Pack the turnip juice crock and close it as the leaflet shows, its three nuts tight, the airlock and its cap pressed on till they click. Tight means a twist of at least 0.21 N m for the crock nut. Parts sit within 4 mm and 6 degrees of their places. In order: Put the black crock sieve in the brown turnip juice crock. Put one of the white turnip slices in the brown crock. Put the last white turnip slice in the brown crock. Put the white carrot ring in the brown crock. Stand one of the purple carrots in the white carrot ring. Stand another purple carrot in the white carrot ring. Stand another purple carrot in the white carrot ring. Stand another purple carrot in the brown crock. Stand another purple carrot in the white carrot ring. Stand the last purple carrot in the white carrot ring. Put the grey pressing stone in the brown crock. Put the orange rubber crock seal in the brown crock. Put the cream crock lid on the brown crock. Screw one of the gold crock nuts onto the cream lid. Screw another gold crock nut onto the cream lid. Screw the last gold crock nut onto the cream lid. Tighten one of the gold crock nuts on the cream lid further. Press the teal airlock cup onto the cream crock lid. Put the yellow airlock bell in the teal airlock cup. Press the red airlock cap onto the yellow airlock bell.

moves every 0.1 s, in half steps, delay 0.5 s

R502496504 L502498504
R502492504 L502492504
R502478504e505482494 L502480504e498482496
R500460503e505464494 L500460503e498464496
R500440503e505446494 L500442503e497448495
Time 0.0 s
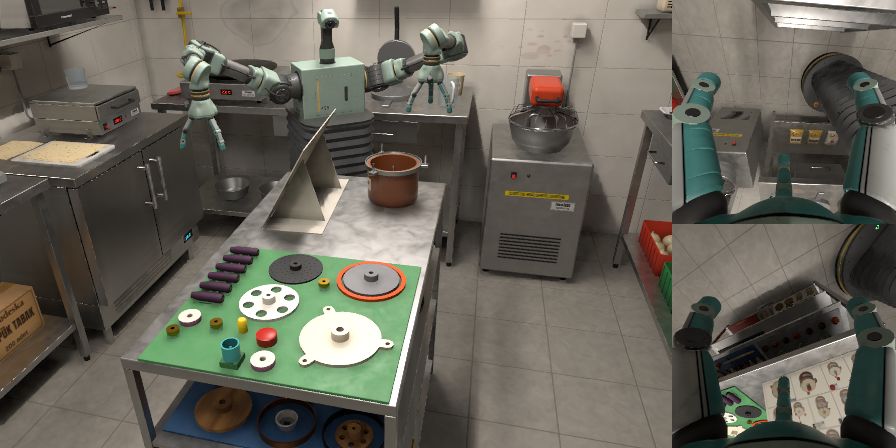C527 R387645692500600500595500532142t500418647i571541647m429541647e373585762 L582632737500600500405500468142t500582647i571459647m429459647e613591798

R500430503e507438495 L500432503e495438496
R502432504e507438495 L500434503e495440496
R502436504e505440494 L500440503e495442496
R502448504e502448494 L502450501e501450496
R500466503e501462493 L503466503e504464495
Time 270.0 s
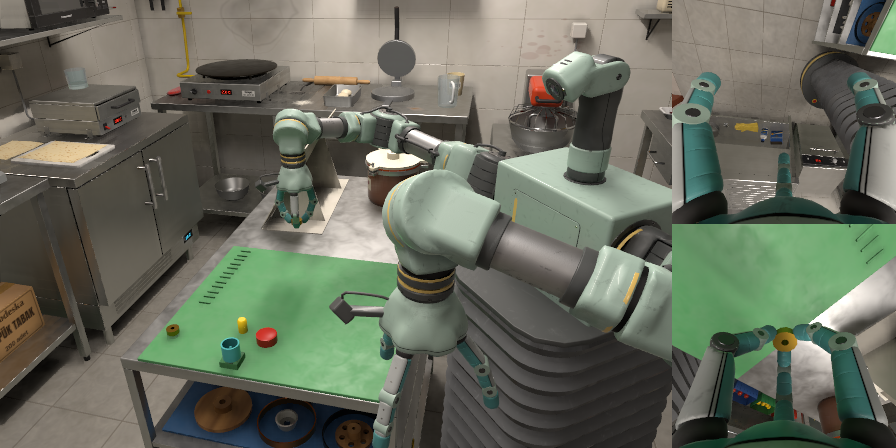C527 R473651558499600500499500600023t500482646i518510646m483510646e531606593 L522615369500600500461500592142t500582647i571459647m429459647e585574342

R574478621501516498500e586482524 Le496500502
R575478623501516498500e587464520 Le496500502
R575476623501516498500e584454515 L504498498e496502502
R575478623502516501500e579452511
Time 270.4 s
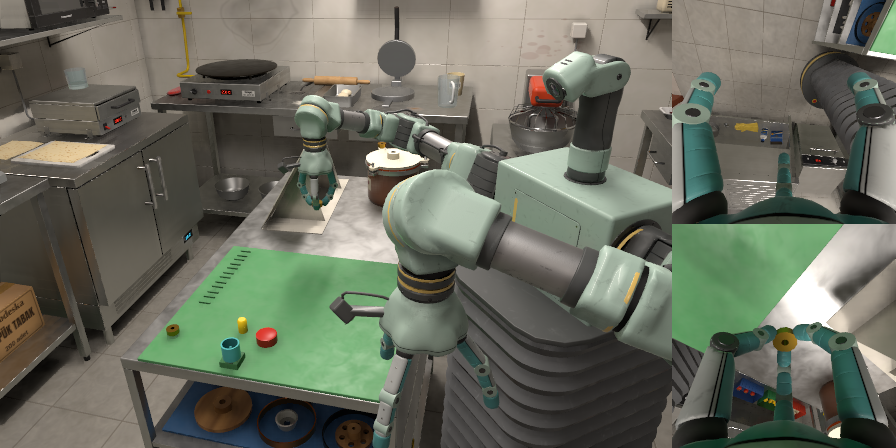C527 R486649578499600500508500600023t500482646i518510646m483510646e547611601 L522615369500600500461500592142t500582647i571459647m429459647e585574342

R573480619502516501500e567458506
R571480618502516501500
R570482620501516498500t500508497i489493495m511494495
R570480622501516498500
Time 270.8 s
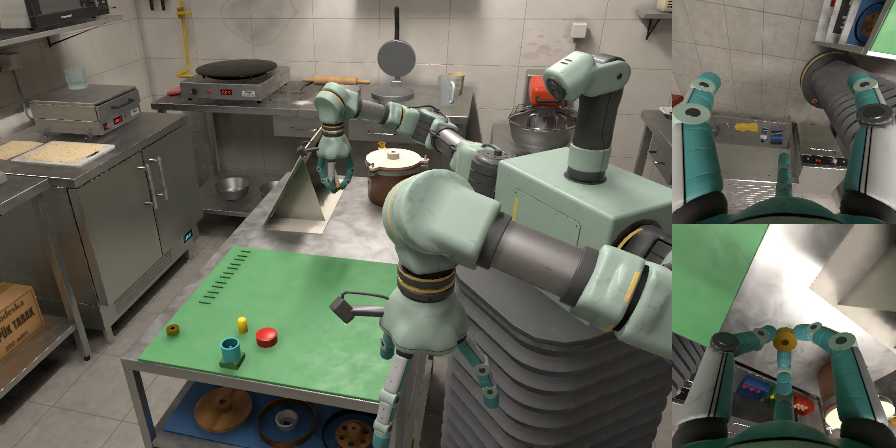C527 R497646599500600499518501598023t500482646i518510646m483510646e562610606 L522615369500600500461500592142t500582647i571459647m429459647e585574342

R569482624501516498500
R567482620502516501500t500509496i488493494m512494494e510480498
R562482610502514501500t500511495i487492493m514493493e497484497
R551484589502510501500t500512494i485491491m515492492
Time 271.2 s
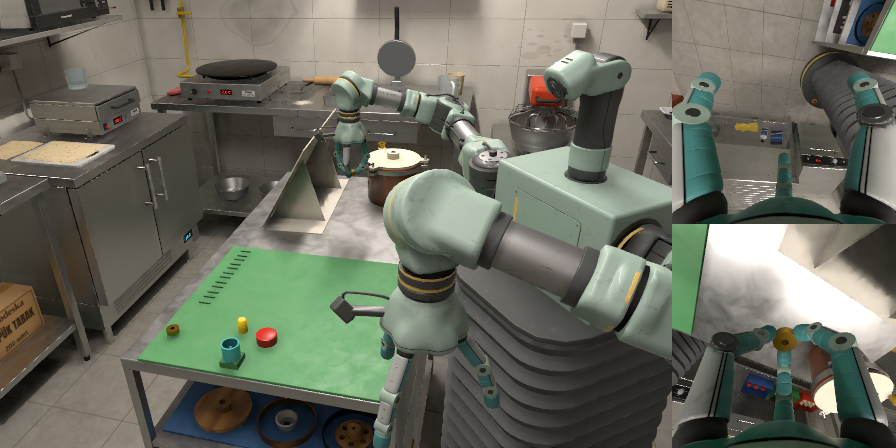C527 R509644619499600499526501596023t500482646i518510646m483510646e575604608 L522615369500600500461500592142t500582647i571459647m429459647e585574342

R536488563502508501500i484491491m516491492
R522494533
R511496515
R506496502501500498500
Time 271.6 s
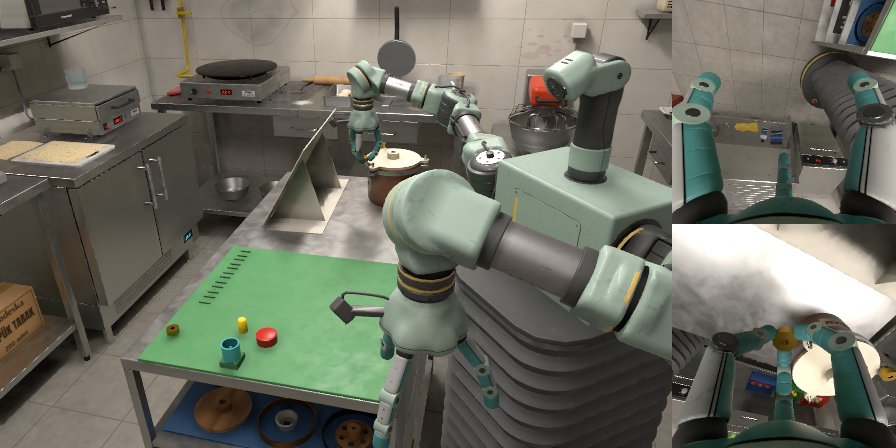C527 R519641639500600499535501594023t500481646i518510646m483510646e580599608 L522615369500600500461500592142t500582647i571459647m429459647e585574342

hold
hold
hold
R501508498
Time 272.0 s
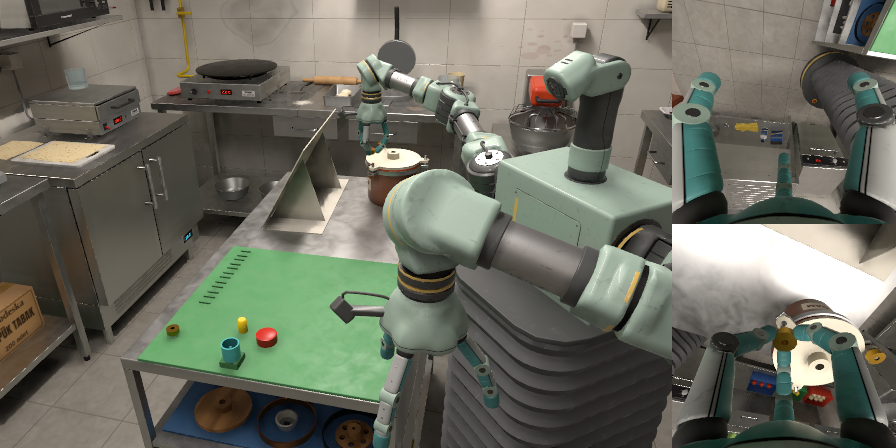C527 R524640650499600499539501592023t500482646i517510646m483510646e578597607 L522615369500600500461500592142t500582647i571459647m429459647e585574342

R501518498
R503524497
R503520497
R503512497
Rt500508497i490493495m512495495
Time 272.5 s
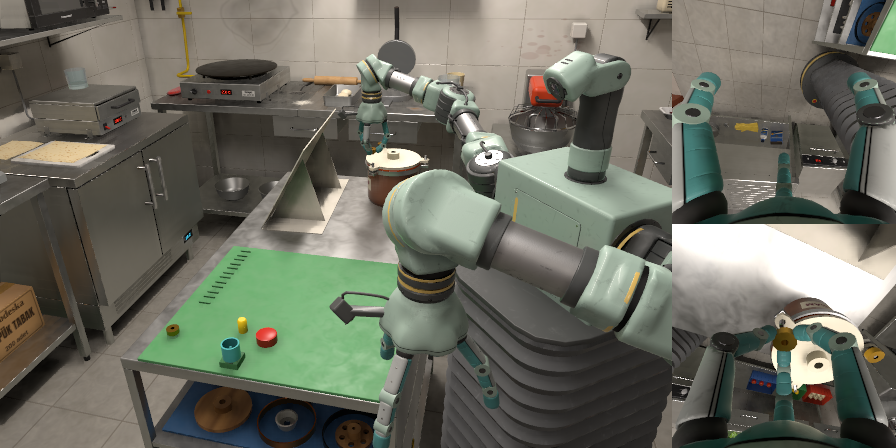C527 R525640650500600500539500592023t500482646i517510646m483510646e578596607 L522615369500600500461500592142t500582647i571459647m429459647e585574342

hold
hold
hold
hold
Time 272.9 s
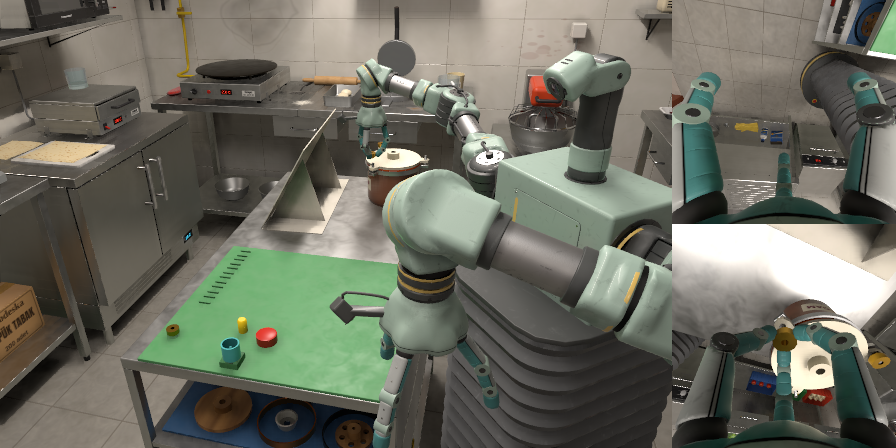C527 R524644650500600500539500592023t500482646i517510646m483510646e579599607 L522615369500600500461500592142t500582647i571459647m429459647e585574342

hold
hold
R503496497
hold
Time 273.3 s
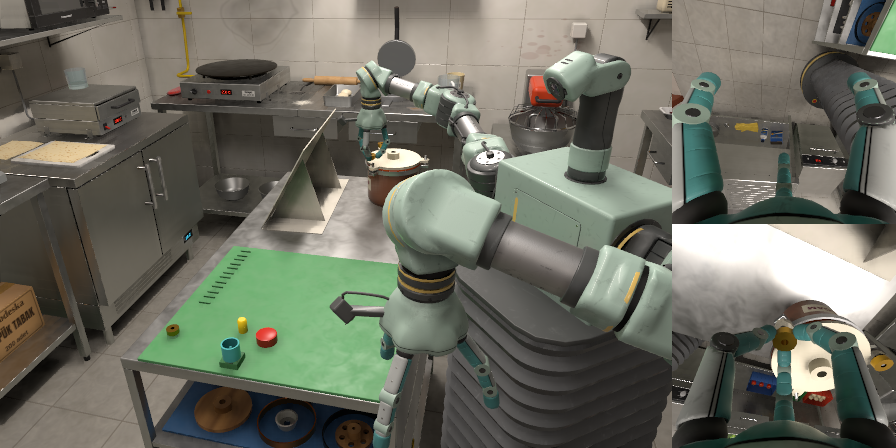C527 R524644650500600500539500592023t500481646i518510646m483510647e579599608 L522615369500600500461500592142t500582647i571459647m429459647e585574342

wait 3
R508498499
R513502497501500498500
R514504496
R508508496
R504510495
R503512497
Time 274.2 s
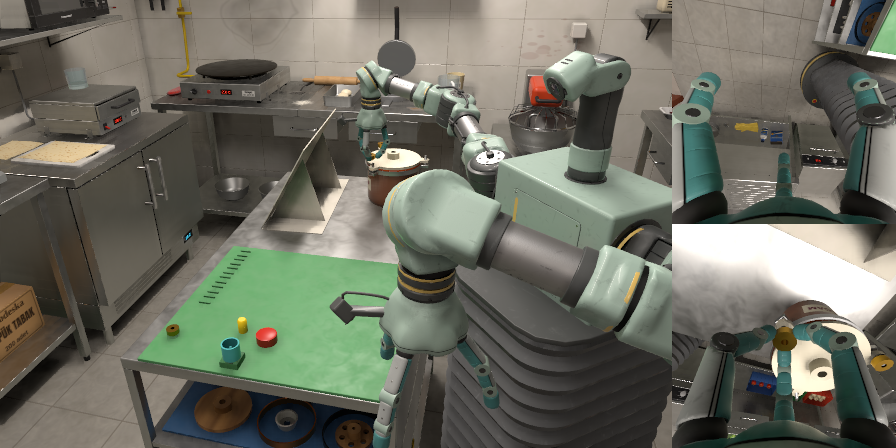C527 R524644650500600500539500592023t500481646i518510646m483510647e579599608 L522615369500600500461500592142t500582647i571459647m429459647e585574342

R501512498
R503512500
R504512498
R504512498
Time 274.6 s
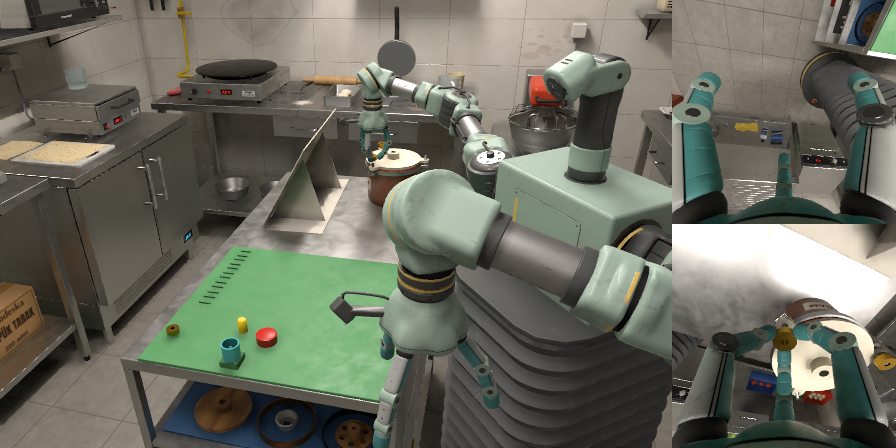C527 R526645649501600500539499592023t500481646i518510646m483510647e581600608 L522615369500600500461500592142t500582647i571459647m429459647e585574342

R504512498
Rt500509496i489494495m512494495
hold
R503496500t500511495i486493493m513492493
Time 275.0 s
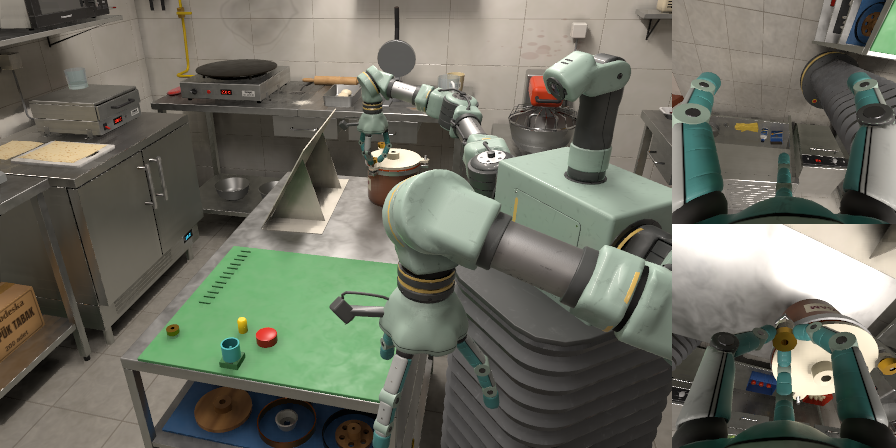C527 R526648649501600500539499592023t500481646i518510646m483510647e581601608 L522615369500600500461500592142t500582647i571459647m429459647e585574342

Ri485492493m514492493
hold
hold
hold
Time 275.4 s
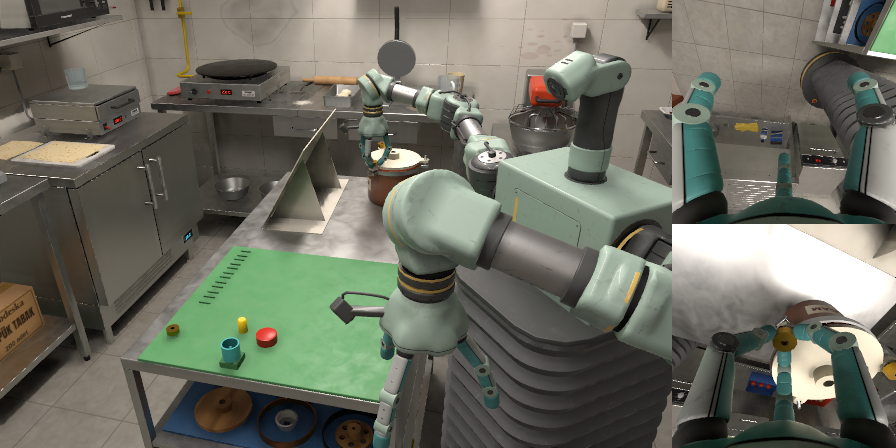C527 R526650649501600500539499592023t500481646i518510646m484510646e582602608 L522615369500600500461500592142t500582647i571459647m429459647e585574342

hold
R503500500500512500500t500509497i489494495m511494495
R503502500500530500500
R501502498500566500500t500509496
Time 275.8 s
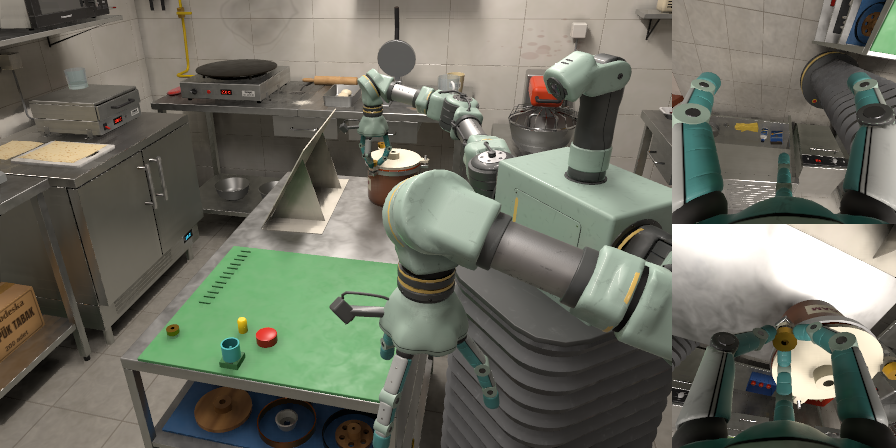C527 R526650649501600500539499592023t500481646i518510646m484510646e581602608 L522615369500600500461500592142t500582647i571459647m429459647e585574342

R500502500502602501500t500510495i487494494m512493494e493520502
R498502499502628501500t500511495i485493493m514492493
R497500500502638501500t500512494i484492491m515490491
R497500500500642500500i484491492e490506500
R496500502500642500500
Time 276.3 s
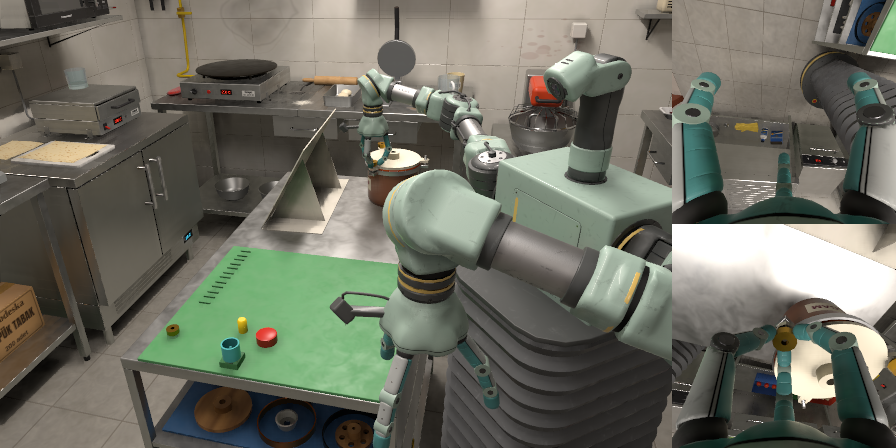C527 R526650649501600500547499588023t500481647i518510646m484510646e581602608 L522615369500600500461500592142t500582647i571459647m429459647e585574342

R496500502500644500500m516491492e490496500
R496500502503644500500
R499500502503644500500e494498501
R499500502502642501500
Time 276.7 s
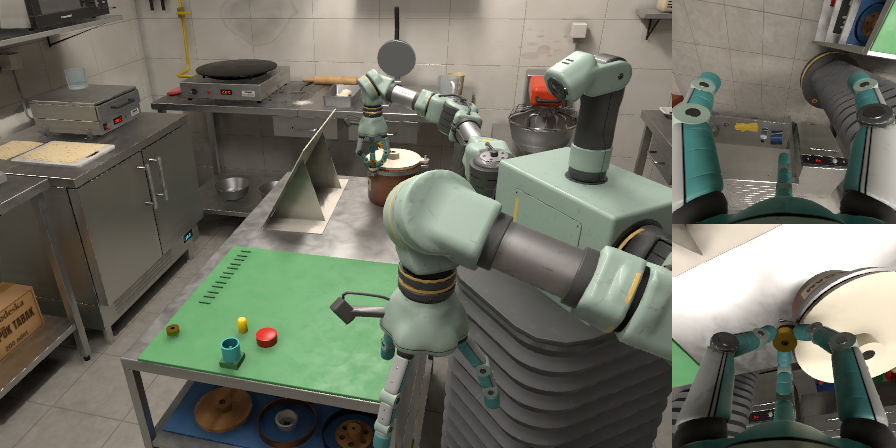C527 R525650649500600500592499538023t500482646i518510646m483510646e581605608 L522615369500600500461500592142t500582647i571459647m429459647e585574342

R499500502502642501500e498498499
R499500504502644501500
R499500504502644501500e494496501
R499500504502644501500
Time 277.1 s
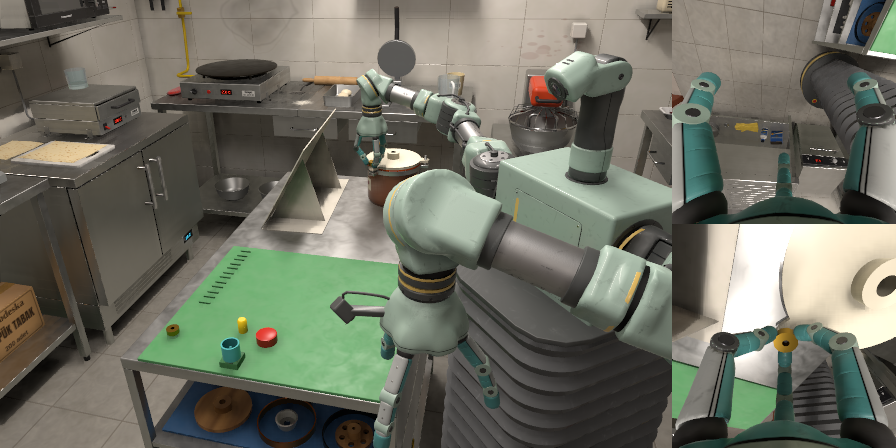C527 R525650650501600500592499460023t500483645i518511646m483511646e580605608 L522615369500600500461500592142t500582647i571459647m429459647e585574342

R500500503502642501500t500510496m514488492e497500500
R502500504502642501500i482492491
R502500504502642501500e496498502
R502500504502644501500
